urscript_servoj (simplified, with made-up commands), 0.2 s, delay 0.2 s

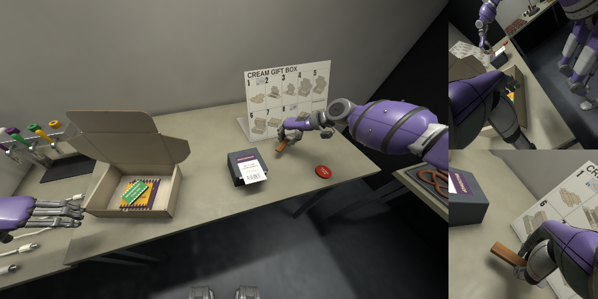R joints 95 52 -88 71 111 -41 -45, 594 -261 59, 3 3 -100, 65 75 4, 19, tips 16 30 123, 21 64 125, 4 64 125, -12 67 121. L joints 56 117 -71 114 149 -52 -110, 239 418 133, 0 0 -100, -26 97 0, 96, tips 15 22 117, 21 -116 118, 4 -117 119, -12 -118 116. Torso joints 441. Base. Head 0 50. Camera 159 0 520, 64 0 -76, 0 -100 0
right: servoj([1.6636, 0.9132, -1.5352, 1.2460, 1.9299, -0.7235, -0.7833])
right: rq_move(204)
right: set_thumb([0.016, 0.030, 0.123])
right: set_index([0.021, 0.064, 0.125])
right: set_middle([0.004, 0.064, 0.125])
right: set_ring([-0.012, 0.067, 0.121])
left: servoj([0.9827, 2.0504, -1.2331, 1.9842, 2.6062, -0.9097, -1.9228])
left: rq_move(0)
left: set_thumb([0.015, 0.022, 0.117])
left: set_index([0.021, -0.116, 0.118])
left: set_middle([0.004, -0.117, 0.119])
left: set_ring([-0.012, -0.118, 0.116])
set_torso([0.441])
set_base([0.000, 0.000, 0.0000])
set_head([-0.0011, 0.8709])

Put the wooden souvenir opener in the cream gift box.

right: servoj([1.6830, 0.9257, -1.5490, 1.2861, 1.8979, -0.7224, -0.7352])
right: rq_move(244)
right: set_thumb([0.016, 0.047, 0.118])
right: set_index([0.020, 0.052, 0.122])
right: set_middle([0.004, 0.059, 0.124])
right: set_ring([-0.012, 0.065, 0.121])
left: servoj([0.9829, 2.0504, -1.2341, 1.9840, 2.6066, -0.9098, -1.9238])
set_head([0.0010, 0.8703])
